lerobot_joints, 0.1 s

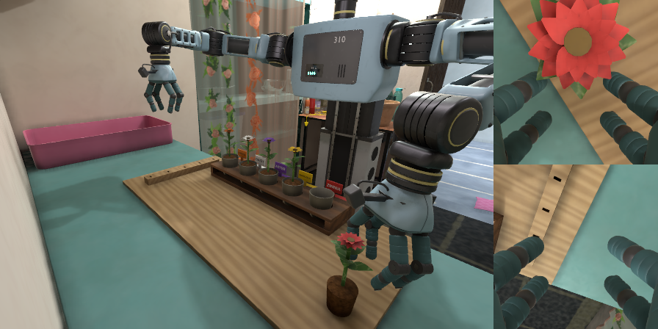R joints 107 67 -104 94 -83 90 -89, 489 -367 238, 0 0 -100, 42 -91 0, 48, tips 19 -32 131, 19 32 131, -19 32 131, -19 -32 131. L joints 88 65 -108 89 -89 61 -96, 520 361 88, 15 -9 -99, -50 -86 0, 42, tips 19 29 131, 19 -30 131, -19 -28 131, -19 29 131. Torso joints 713. Base. Camera 869 454 368, -63 -69 -36, -74 67 0
{"right_j1.pos": 106.8, "right_j2.pos": 66.6, "right_j3.pos": -104.4, "right_j4.pos": 93.6, "right_j5.pos": -83.4, "right_j6.pos": 90.4, "right_j7.pos": -88.9, "right_grip.pos": 43, "right_thumb_x.pos": 18.5, "right_thumb_y.pos": -32.1, "right_thumb_z.pos": 131.4, "right_index_x.pos": 18.6, "right_index_y.pos": 32.4, "right_index_z.pos": 131.1, "right_middle_x.pos": -18.6, "right_middle_y.pos": 32.4, "right_middle_z.pos": 131.0, "right_ring_x.pos": -18.6, "right_ring_y.pos": -31.7, "right_ring_z.pos": 131.1, "left_j1.pos": 88.2, "left_j2.pos": 64.6, "left_j3.pos": -107.8, "left_j4.pos": 88.7, "left_j5.pos": -89.3, "left_j6.pos": 60.5, "left_j7.pos": -96.4, "left_grip.pos": 38, "left_thumb_x.pos": 18.7, "left_thumb_y.pos": 28.6, "left_thumb_z.pos": 131.5, "left_index_x.pos": 18.6, "left_index_y.pos": -29.8, "left_index_z.pos": 131.5, "left_middle_x.pos": -18.6, "left_middle_y.pos": -28.5, "left_middle_z.pos": 131.1, "left_ring_x.pos": -18.6, "left_ring_y.pos": 29.2, "left_ring_z.pos": 131.2, "t1.pos": 713.3, "forward.pos": 0.0, "left.pos": 0.0, "turn_left.pos": 0.0}

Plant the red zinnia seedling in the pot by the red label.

{"right_j1.pos": 106.8, "right_j2.pos": 66.5, "right_j3.pos": -104.4, "right_j4.pos": 93.4, "right_j5.pos": -83.3, "right_j6.pos": 90.5, "right_j7.pos": -89.0, "right_grip.pos": 43, "right_thumb_x.pos": 18.5, "right_thumb_y.pos": -31.5, "right_thumb_z.pos": 131.5, "right_index_x.pos": 18.6, "right_index_y.pos": 31.9, "right_index_z.pos": 131.0, "right_middle_x.pos": -18.6, "right_middle_y.pos": 32.0, "right_middle_z.pos": 131.0, "right_ring_x.pos": -18.6, "right_ring_y.pos": -31.8, "right_ring_z.pos": 131.1, "left_j1.pos": 88.0, "left_j2.pos": 59.0, "left_j3.pos": -110.1, "left_j4.pos": 83.1, "left_j5.pos": -87.1, "left_j6.pos": 58.4, "left_j7.pos": -96.8, "left_grip.pos": 30, "left_thumb_x.pos": 18.7, "left_thumb_y.pos": 22.6, "left_thumb_z.pos": 131.5, "left_index_x.pos": 18.6, "left_index_y.pos": -23.8, "left_index_z.pos": 131.5, "left_middle_x.pos": -18.6, "left_middle_y.pos": -23.5, "left_middle_z.pos": 131.1, "left_ring_x.pos": -18.6, "left_ring_y.pos": 24.2, "left_ring_z.pos": 131.2, "t1.pos": 712.8, "forward.pos": -0.2, "left.pos": 0.0, "turn_left.pos": 0.0}
